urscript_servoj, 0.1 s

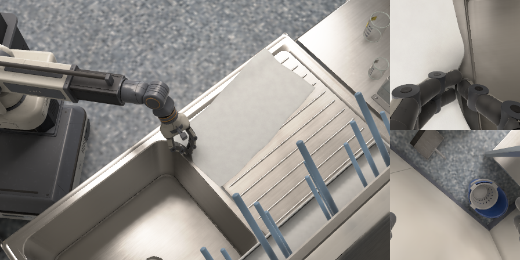R joints -18 109 225 0 -109 -72, 629 23 1023, 0 0 -100, 0 100 0, 126, tips 0 -75 146, 12 74 147, -12 74 147. L joints 82 99 132 14 -73 42, 200 807 926, 29 39 -87, 60 -79 -16, 0, tips 0 11 146, 12 -1 146, -12 -5 147. Torso joints 548. Camera 808 888 2418, -41 -4 -91, -9 100 0
servoj([-0.3207, 1.9026, 0.225, -0.0004, -1.9035, -1.2501]) # right
rq_move(0) # right
set_thumb([0.000, -0.075, 0.146]) # right
set_index([0.012, 0.074, 0.147]) # right
set_middle([-0.012, 0.074, 0.147]) # right
servoj([1.4260, 1.7207, 0.132, 0.2432, -1.2715, 0.7353]) # left
rq_move(255) # left
set_thumb([0.000, 0.011, 0.146]) # left
set_index([0.012, -0.001, 0.146]) # left
set_middle([-0.012, -0.005, 0.147]) # left
set_torso([0.548])

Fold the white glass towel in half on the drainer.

servoj([1.3966, 1.7308, 0.125, 0.1891, -1.2621, 0.6540]) # left
set_thumb([0.000, 0.004, 0.143]) # left
set_index([0.012, 0.004, 0.145]) # left
set_middle([-0.012, 0.002, 0.144]) # left
